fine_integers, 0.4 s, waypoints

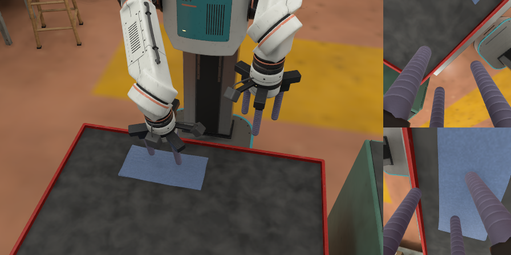R 695 14 1001, -22 4 -97, 65 75 -12, 73. L 661 229 1123, -1 0 -100, -57 -82 0, 67. Camera 1327 205 1766, -68 -14 -72, -20 98 0
69489,1420,100107,-10416,-27248,606,7295,66074,22899,112280,29994,-9298,-103,6650

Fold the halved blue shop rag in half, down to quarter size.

68171,939,98211,-10060,-27378,669,7295,66092,22855,112256,29991,-9297,-102,6650
